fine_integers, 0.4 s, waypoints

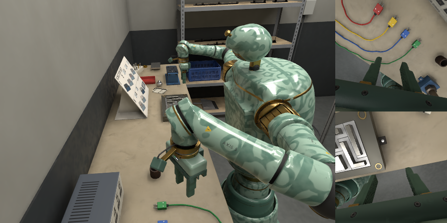R 299 -555 132, 0 1 -100, 2 -100 -1, 60. L 398 385 210, 0 0 -100, 46 -89 0, 40. Base. Camera 445 771 662, -2 -87 -50, -100 5 -4
29852,-55510,13212,-31335,-322,2,6031,39804,38532,20999,30485,7412,13,4012,0,0,0

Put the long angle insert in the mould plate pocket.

27202,-63468,15675,-31431,-218,2,6031,39807,38529,21017,30491,7412,11,4012,5,46,-3
